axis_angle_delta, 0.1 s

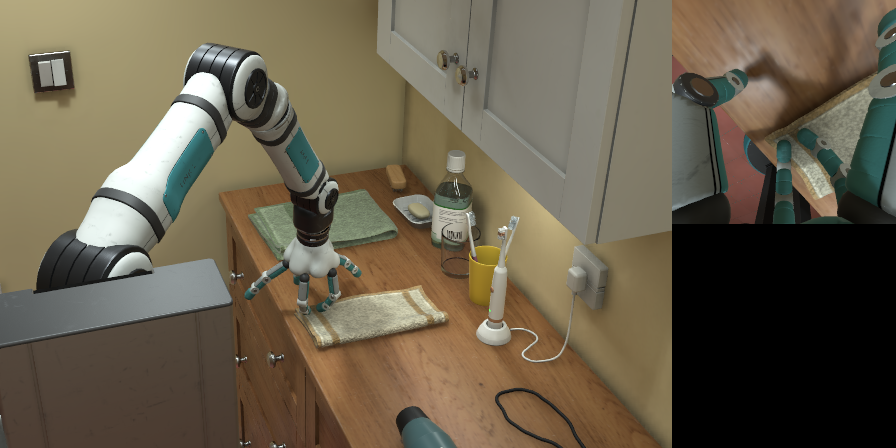R 490 -424 883, 9 0 -100, -99 -3 -9, 62, tips 0 -70 146, 112 -37 129, 14 19 146, -14 19 146, -111 -36 130. Camera -1036 70 1982, 82 -29 -50, -33 -94 1

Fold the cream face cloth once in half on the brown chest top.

position: -0.1 -0.1 1.3; gripper: 6.2; thumb: 0.0 0.0 0.0; index: 0.0 0.0 0.0; middle: 0.0 0.0 0.0; ring: 0.0 0.0 0.0; little: 0.0 0.0 0.0
